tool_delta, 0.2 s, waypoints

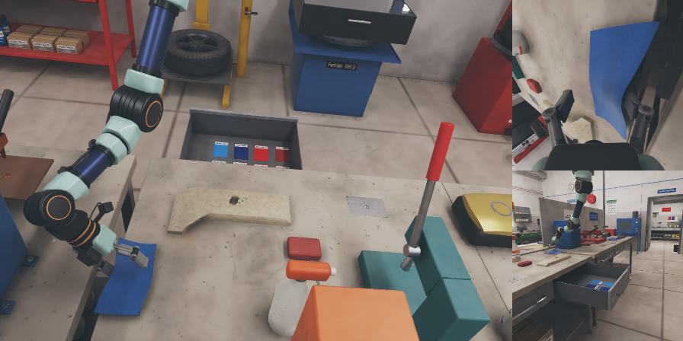R -211 784 503, 57 82 0, -82 57 1, 80. Base. Camera 1001, 7 66 75, 99 -11 0

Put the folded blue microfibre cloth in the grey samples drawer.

R500507495500500500460 B500500500
